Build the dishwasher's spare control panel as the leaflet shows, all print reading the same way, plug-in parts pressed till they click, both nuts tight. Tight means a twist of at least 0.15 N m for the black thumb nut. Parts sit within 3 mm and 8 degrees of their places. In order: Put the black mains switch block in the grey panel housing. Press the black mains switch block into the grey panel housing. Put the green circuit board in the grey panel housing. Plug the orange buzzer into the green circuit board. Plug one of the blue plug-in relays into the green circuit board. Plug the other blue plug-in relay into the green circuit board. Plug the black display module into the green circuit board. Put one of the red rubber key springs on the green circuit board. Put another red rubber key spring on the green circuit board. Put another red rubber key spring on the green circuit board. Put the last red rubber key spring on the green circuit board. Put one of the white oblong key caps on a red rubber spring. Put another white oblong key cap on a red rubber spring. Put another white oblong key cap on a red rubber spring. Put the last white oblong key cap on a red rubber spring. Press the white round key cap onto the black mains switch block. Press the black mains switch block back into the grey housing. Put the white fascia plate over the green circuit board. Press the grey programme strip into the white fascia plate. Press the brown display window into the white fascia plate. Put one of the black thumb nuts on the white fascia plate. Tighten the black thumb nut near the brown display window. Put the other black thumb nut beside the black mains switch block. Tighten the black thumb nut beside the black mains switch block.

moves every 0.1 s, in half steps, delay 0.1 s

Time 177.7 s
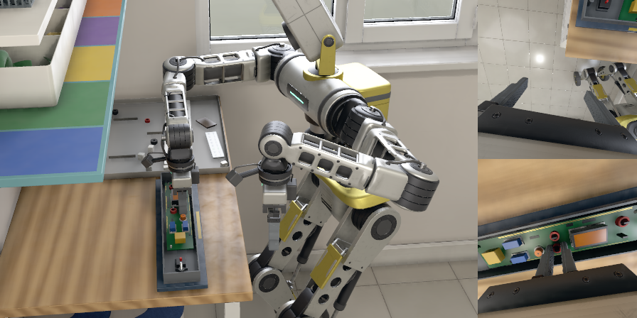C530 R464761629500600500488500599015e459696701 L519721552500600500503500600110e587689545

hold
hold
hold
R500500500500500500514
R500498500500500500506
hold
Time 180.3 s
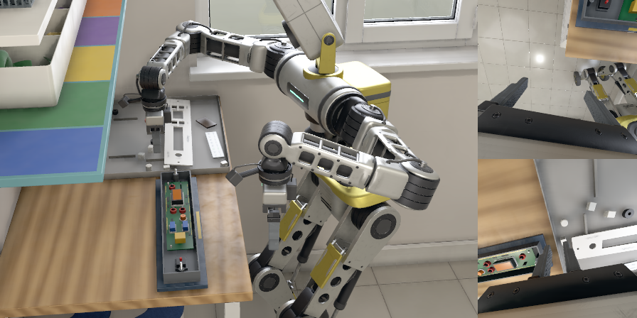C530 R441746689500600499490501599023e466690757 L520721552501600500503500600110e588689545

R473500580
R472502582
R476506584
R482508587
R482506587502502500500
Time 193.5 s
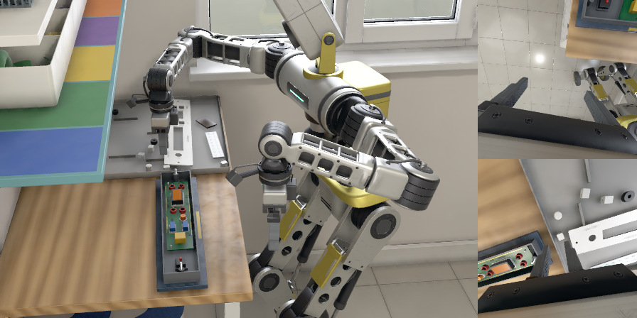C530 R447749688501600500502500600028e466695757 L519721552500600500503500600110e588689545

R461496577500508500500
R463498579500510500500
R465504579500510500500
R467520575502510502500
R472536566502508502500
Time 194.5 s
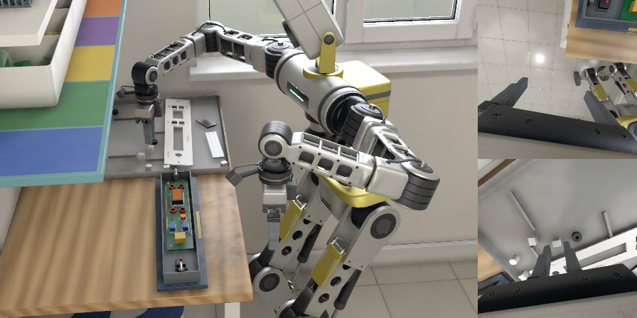C530 R433758718500600500514500599025e479697774 L519721552500600500503500600110e588689545

hold
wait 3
R500506500
R500510498
R500516500
R500518500500502500500
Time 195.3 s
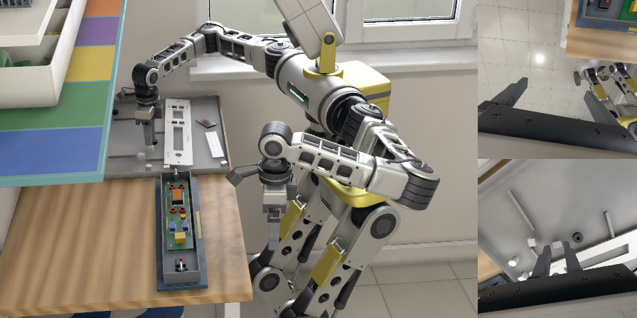C530 R433760718500600500514500599025e479697774 L519721552500600500503500600110e588689545

R500520500
R500520498
R500516500
R500512500
hold
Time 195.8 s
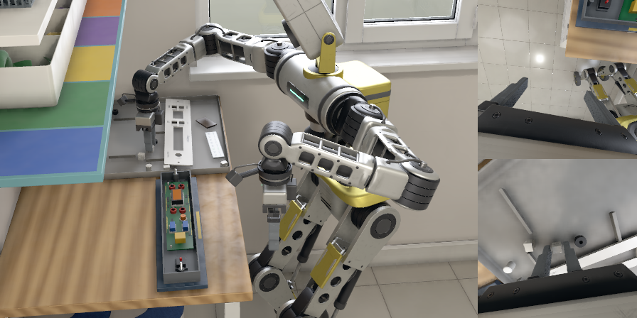C530 R433765718500600500515500599025e478698773 L519721552500600500503500600110e588689545

hold
R498500500500502500475
hold
hold
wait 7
R500480498
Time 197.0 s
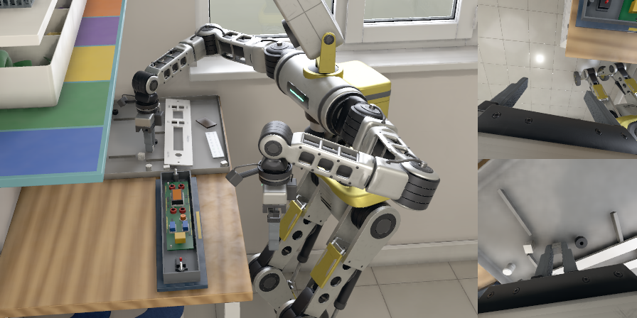C530 R433765718500600500516500599017e478698773 L519721552500600500503500600110e588689545

R500460496500498500500
R501444486
R505436472500496500500
R512436455500494500500
R519446442500492498500
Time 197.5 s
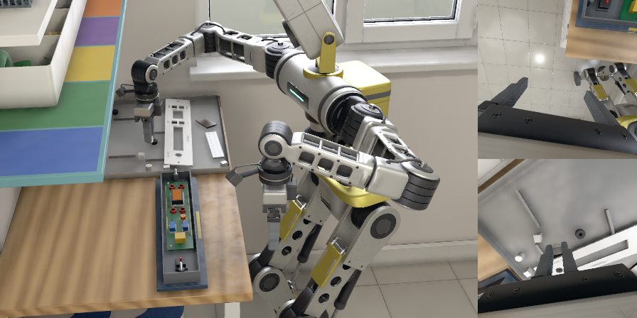C530 R433754715500600500514500599017e477696772 L519721552500600500503500600110e588689545

R524470430500492498500e467486461 Le500502500
R527490422500492500500e466488455
R528500418500492500500
R526502416500492500500
R526502416500494500500
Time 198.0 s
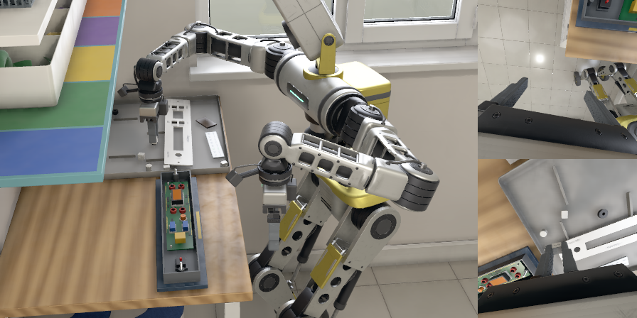C530 R441746693500600500506500600017e467693758 L519721552500600500503500600110e588689545

R528500418498494500500
R525498422498494500500
R523498424500492500500
R519498421500492500500e478490430
R518498417498494500500
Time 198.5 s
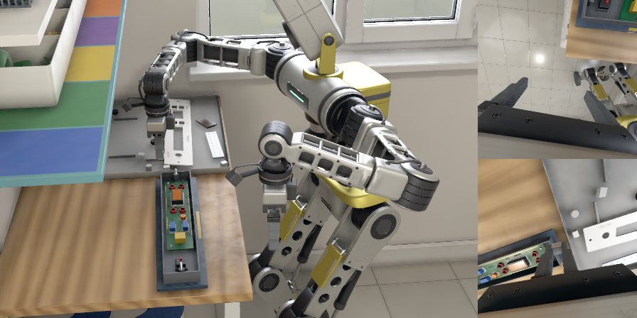C530 R447746674500600501500499600017e460694744 L519721552500600500503500600110e588689545

R520498415498494500500
R524500416500492500500
R522500418500492500500
R519500419500492502500
R519502419498494502500
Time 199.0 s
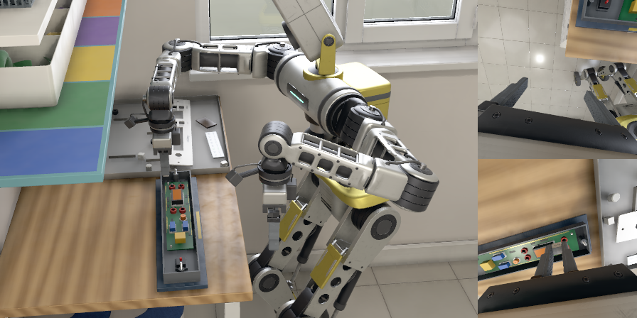C530 R452746651501600501494499600017e456693722 L519721552500600500503500600110e587689545

R521506420498494500500
R521516426e511504429
R518524437500496500500e514506435
R509534463e507512463
R501540486
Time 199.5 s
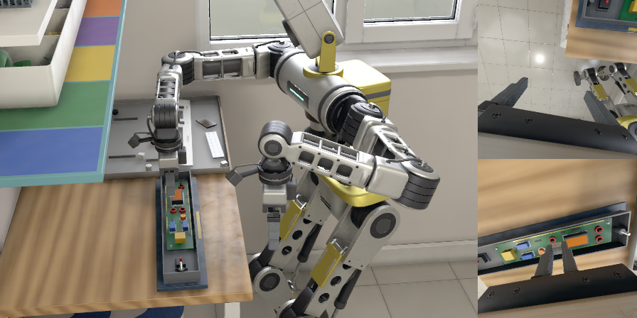C530 R457749630501600501489499599017e459694702 L519721552500600500503500600110e588688545

R498524498
R500508500
hold
hold
hold
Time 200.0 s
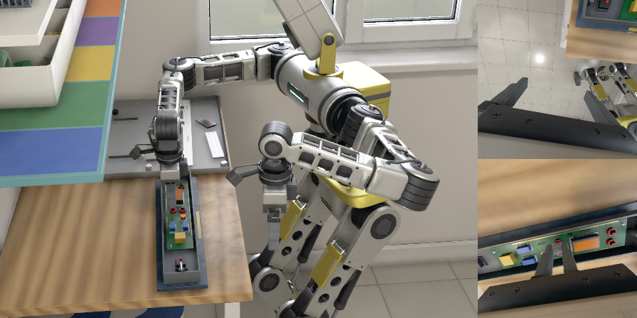C530 R458755628500600500488500599017e459697700 L519721552500600500503500600110e588689545

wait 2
R500504500
R500508498498500502500
hold
R500502500500500500500
hold
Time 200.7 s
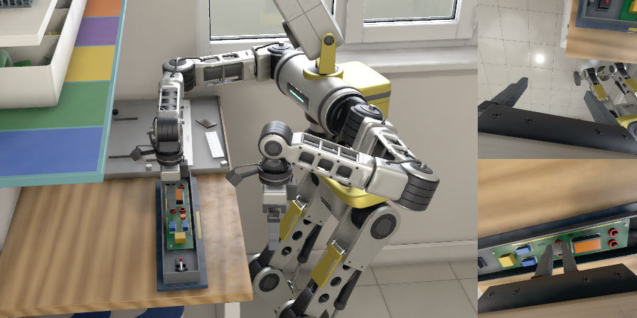C530 R458756628500600500488500599017e459697701 L519721552500600500503500600110e588689545

hold
hold
R500502502
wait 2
R502500500
hold
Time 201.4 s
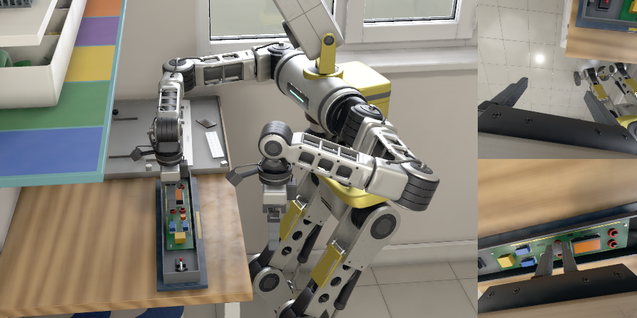C530 R458756629500600500488500599017e459697701 L519721552500600500503500600110e588689545

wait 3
R502500500
hold
hold
R500502502
R500504502
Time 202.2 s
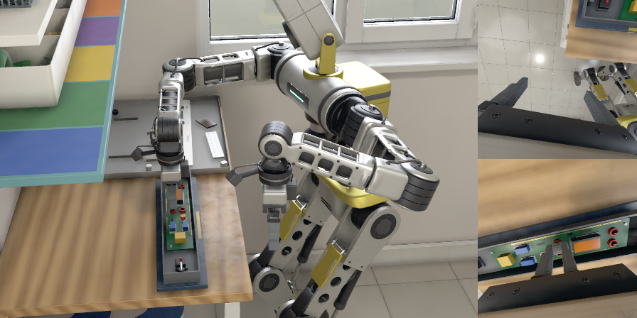C530 R458756629500600500488500599017e459697701 L519721552500600500503500600110e588689545

R500504500
R500504500
R500506500
R500508500
hold
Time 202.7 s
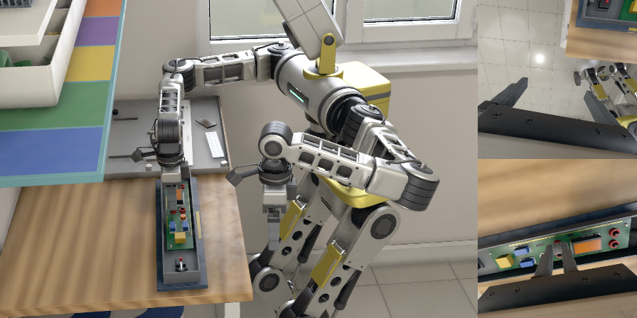C530 R458757629500600500488500599017e459698701 L519721552500600500503500600110e588689545

hold
hold
hold
hold
R500502500
R500504500
R500508500
R500510500
R500512500
R500516500
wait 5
R498512500
R498508500
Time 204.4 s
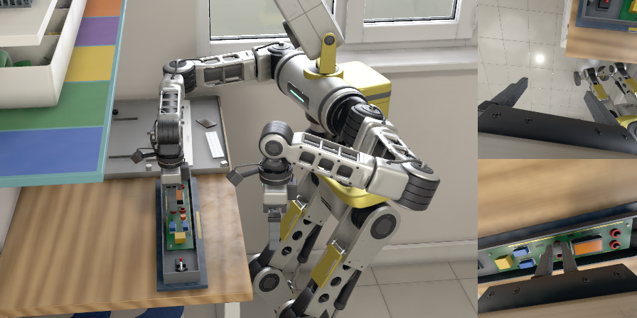C530 R458758629500600500488500599017e459698701 L520721552500600500503500600110e588689545

R498502500
R498498500
hold
hold
hold
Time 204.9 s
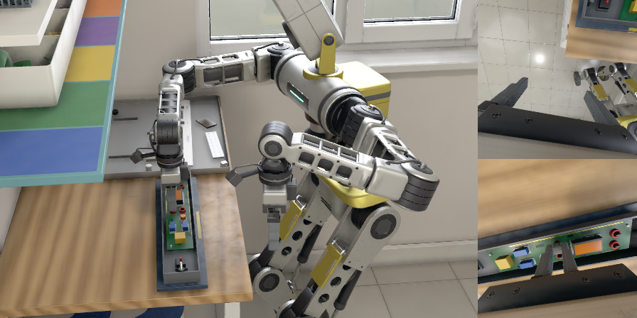C530 R458758629500600500488500599017e459698701 L519721552500600500503500600110e588689545

hold
R500500500500500500509
hold
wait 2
R502498500
R502496500
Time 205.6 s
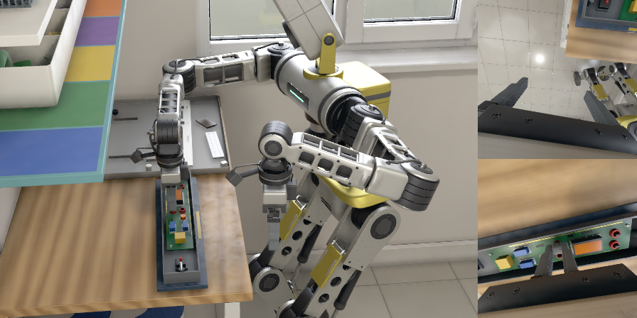C530 R458757629500600500488500599018e459698701 L519721552500600500503500600110e588689545

R500496500500500500509
R500496500
hold
hold
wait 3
R500498500500500500490
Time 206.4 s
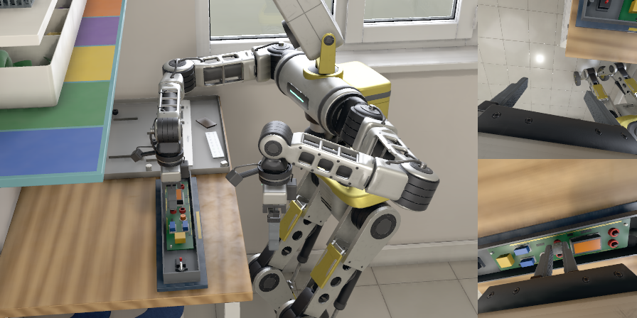C530 R458757629500600500488500599018e459698701 L519721552500600500503500600110e588689545

hold
R500496498
hold
R500498498
hold
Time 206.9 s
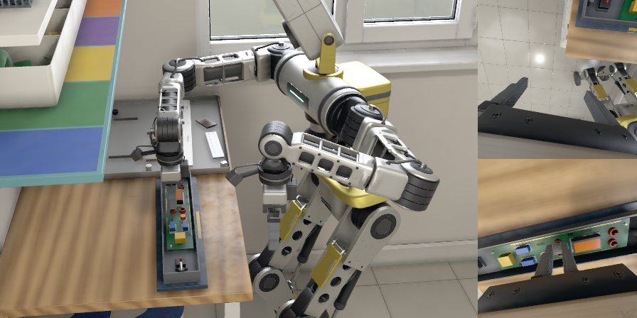C530 R458756628500600500488500599017e459698700 L519721552500600500503500600110e588689545

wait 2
R500502500
R500504502
R500506502
hold
R500504500
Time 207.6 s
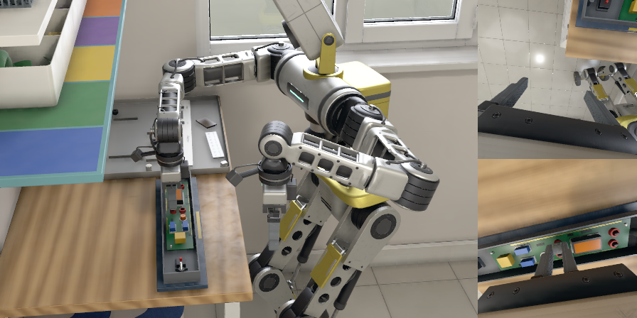C530 R458757629500600500488500599017e459698701 L519721552500600500503500600110e588689545

R500506498
R500506500
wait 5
R500504500
R498508500
R500512498
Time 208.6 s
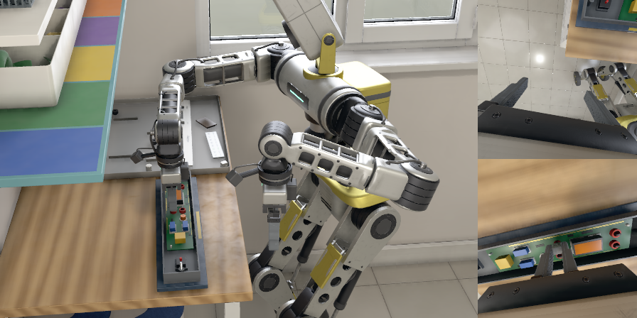C530 R458758628500600500488500599017e459699701 L519721552500600500503500600110e588689545

R500516498
R500520498
R500524498
R500528498
R500530500
R500532500
hold
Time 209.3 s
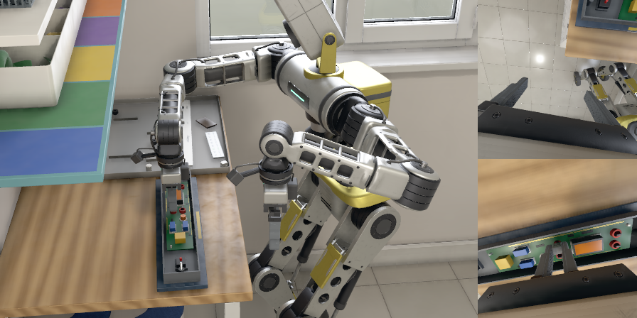C530 R458758628499600499488500599017e459699700 L520721552500600500503500600110e588689545

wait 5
R500524500
R500516500
R500508500
R500502500
hold
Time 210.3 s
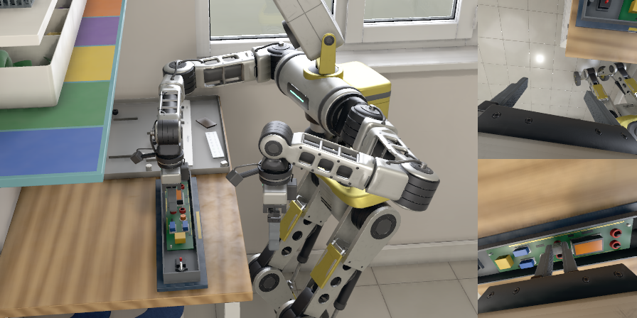C530 R458758628500600500488500599017e459699700 L520721552500600500503500600110e588689545

hold
hold
R500502500500500500509
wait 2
R500500500
hold
R502498502
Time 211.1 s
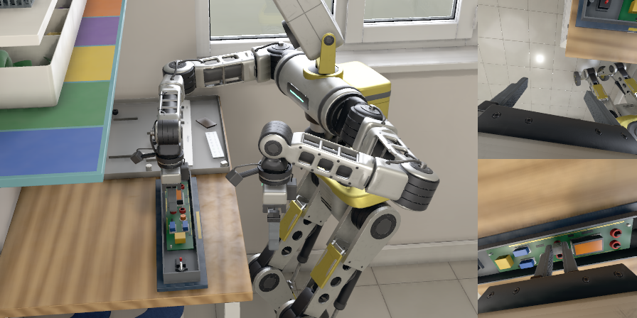C530 R458758628500600500488500599018e459699701 L519721552500600500503500600110e588689545

R502496502500500500509
R502496500
hold
hold
R502498500
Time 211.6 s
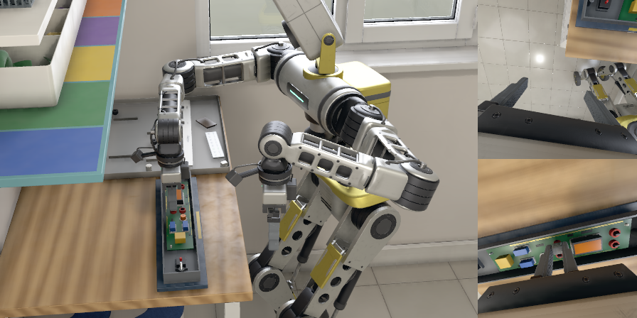C530 R458757629500600500488500599018e459699701 L519721552500600500503500600110e588689545

hold
hold
hold
R500504500
R502506500
R502506500
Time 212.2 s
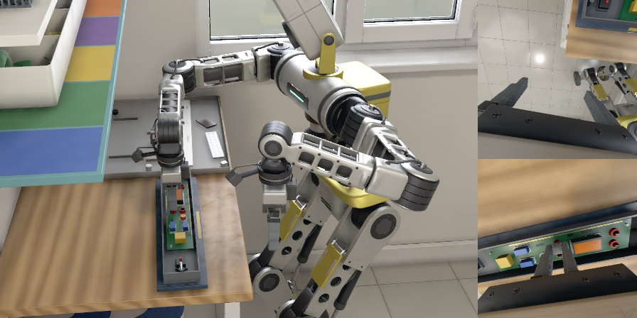C530 R458757629500600500488500599018e459699701 L519721552500600500503500600110e588689545

hold
hold
R500500500500500498515
R500498500500500498505
hold
